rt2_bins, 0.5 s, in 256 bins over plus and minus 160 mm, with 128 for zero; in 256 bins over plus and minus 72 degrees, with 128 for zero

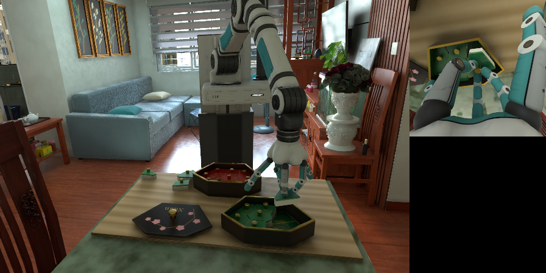R 663 140 124, 0 0 -100, 96 28 0, 11, tips 0 -13 146, 102 -33 138, 8 11 146, -8 11 147, -101 -33 138. Base. Camera 1360 -49 514, -95 -4 -31, -3 100 -5

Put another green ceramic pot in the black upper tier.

0 128 126 128 128 128 130 255 128 128 128 128 128 128 128 128 128 128 128 128 128 128 128 128 128 128
